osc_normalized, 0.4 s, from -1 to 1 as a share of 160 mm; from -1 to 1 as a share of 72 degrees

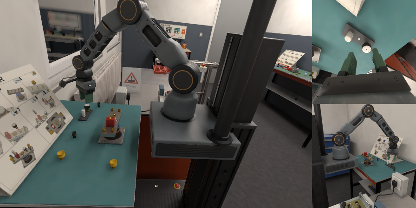R 508 -172 88, 0 0 -100, 70 -72 -1, 44. Base. Camera 234 634 480, -10 -89 -44, -99 6 10

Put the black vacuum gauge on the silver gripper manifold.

[0.021, -0.028, -0.057, -0.004, -0.003, 0.038, 0.06, 0.000, 0.000, 0.000]
